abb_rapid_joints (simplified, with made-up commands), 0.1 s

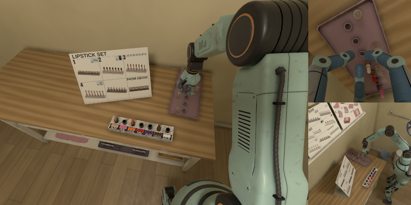R joints 0 36 95 0 44 -16, 524 4 130, -1 0 -100, 96 28 -1, 20, tips 0 -18 147, 16 9 147, -15 9 146. Torso joints 305. Base. Head -3 56. Camera 41 207 746, 56 -3 -83, -5 -100 0
MoveAbsJ [-0.4,36.2,94.9,-0.2,44.1,-15.9], v10, fine, tool0;
g_MoveTo 20.4;
Set_thumb [0.0,-18.3,146.9];
Set_index [15.9,9.2,146.7];
Set_middle [-15.5,8.9,146.1];
Set_torso [305.2];
Set_base [0.0,0.0,0.0];
Set_head [-2.8,56.0];

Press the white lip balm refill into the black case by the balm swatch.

MoveAbsJ [2.7,39.2,88.9,0.3,46.6,-15.0], v300, fine, tool0;
g_MoveTo 20.5;
Set_thumb [0.0,-18.1,146.4];
Set_index [15.7,9.1,146.3];
Set_middle [-14.9,8.5,146.1];
Set_base [0.0,-0.1,0.0];
